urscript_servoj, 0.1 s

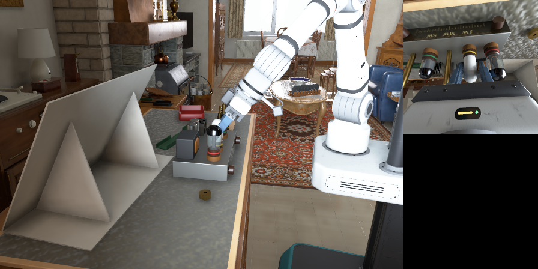R joints -62 20 102 -43 43 82, 429 464 1039, 57 9 -81, -15 99 0, 37. Torso joints 455. Camera 201 1258 1333, 30 -89 -34, -95 -32 0
servoj([-1.0749, 0.3512, 1.7879, -0.7508, 0.7495, 1.4229])
rq_move(168)
set_torso([0.455])

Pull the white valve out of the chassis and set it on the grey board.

servoj([-1.0762, 0.3525, 1.7835, -0.7496, 0.7576, 1.4288])
rq_move(210)
